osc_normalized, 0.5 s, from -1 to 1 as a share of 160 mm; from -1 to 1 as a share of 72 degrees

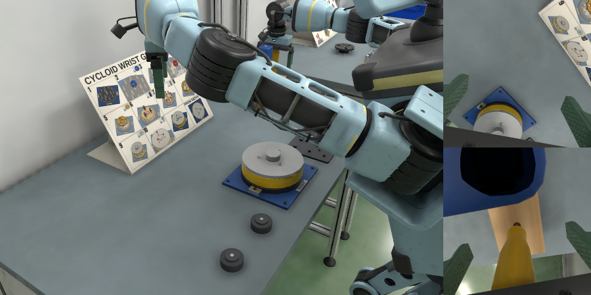R 636 -470 123, 1 0 -100, 100 6 1, 110. L 618 189 301, 0 0 -100, 60 -80 0, 110. Base. Camera 12 855 688, 46 -70 -54, -84 -54 0

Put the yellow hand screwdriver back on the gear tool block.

[-0.001, 0.005, 0.294, 0.000, 0.000, 0.000, -0.99, 0.000, 0.000, 0.000, 0.000, 0.000, 0.000, -0.99, 0.000, 0.000, 0.000]
